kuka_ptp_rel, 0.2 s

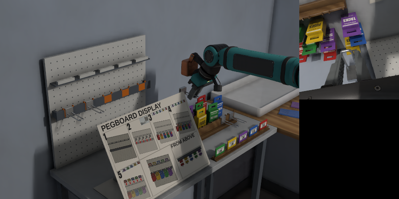R joints -1 -4 99 5 56 -10, 728 22 1033, 48 7 -87, -16 99 0, 21. Camera -416 1041 1672, 75 -53 -40, -57 -82 0

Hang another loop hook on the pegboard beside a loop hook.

PTP_REL {A1 -4.19, A2 1.33, A3 -3.40, A4 -2.84, A5 2.12, A6 5.24}
GRIP(11.9)
